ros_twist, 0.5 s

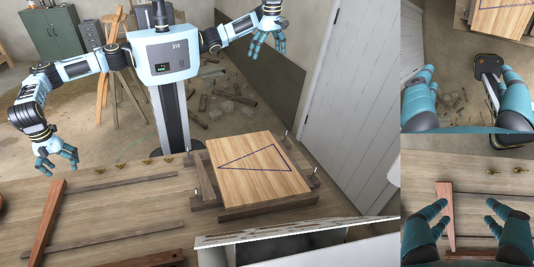R 442 -506 133, 1 3 -100, 12 99 3, 66, tips 19 -42 131, 19 41 131, -19 41 131, -19 -42 131. L 389 336 372, 0 0 -100, 0 -100 0, 112, tips 19 66 131, 19 -66 131, -19 -66 131, -19 66 131. Base. Camera 1128 -217 676, -74 25 -62, 36 93 -6

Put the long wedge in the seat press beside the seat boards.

right_twist: {linear: {x: -0.027, y: -0.095, z: -0.088}, angular: {x: -0.01, y: 0.00, z: 0.00}}
right_gripper: {position: 0.067}
right_thumb: {thumb_x: 0.000, thumb_y: 0.000, thumb_z: 0.000}
right_index: {index_x: 0.000, index_y: 0.000, index_z: 0.000}
right_middle: {middle_x: 0.000, middle_y: 0.000, middle_z: 0.000}
right_ring: {ring_x: 0.000, ring_y: 0.000, ring_z: 0.000}
left_twist: {linear: {x: 0.000, y: -0.001, z: 0.000}, angular: {x: 0.00, y: 0.00, z: 0.00}}
left_gripper: {position: 0.112}
left_thumb: {thumb_x: 0.000, thumb_y: 0.000, thumb_z: 0.000}
left_index: {index_x: 0.000, index_y: 0.000, index_z: 0.000}
left_middle: {middle_x: 0.000, middle_y: 0.000, middle_z: 0.000}
left_ring: {ring_x: 0.000, ring_y: 0.000, ring_z: 0.000}
cmd_vel: {linear: {x: 0.000, y: 0.000}, angular: {z: 0.000}}
